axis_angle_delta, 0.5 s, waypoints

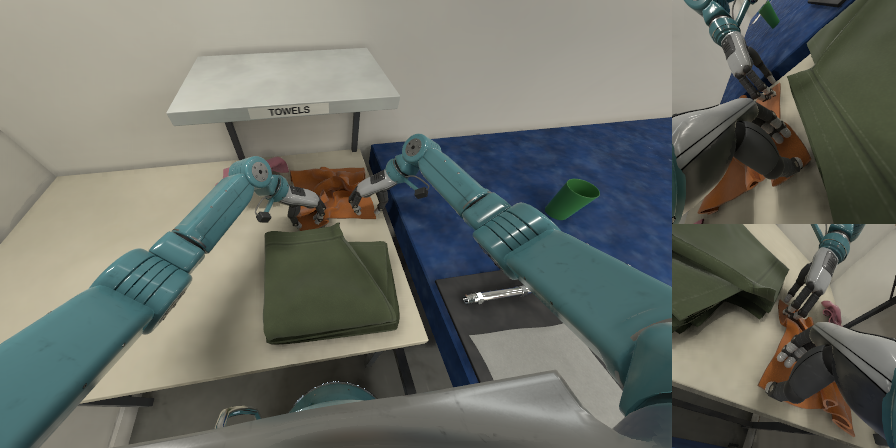R 590 -167 26, 0 0 -100, 19 98 0, 37, tips 15 21 124, 21 73 125, 4 73 125. L 573 10 24, 0 0 -100, -24 97 0, 37, tips 15 -21 124, 21 -72 125, 4 -73 125. Base. Head -8 52. Camera 142 -10 557, 61 -8 -79, -14 -99 0

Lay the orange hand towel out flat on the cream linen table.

right position: 0.1 0.0 -1.1; rotation: -0.33 -0.90 -0.29 0.2; gripper: 3.5; thumb: 0.0 0.2 0.0; index: 0.0 -0.2 0.0; middle: 0.0 -0.3 0.0
left position: 0.0 -0.1 -0.9; rotation: 0.07 -0.99 -0.08 0.1; gripper: 3.5; thumb: 0.0 -0.1 0.0; index: 0.0 0.1 0.0; middle: 0.0 0.3 0.0
base: 0.0 0.0 0.0
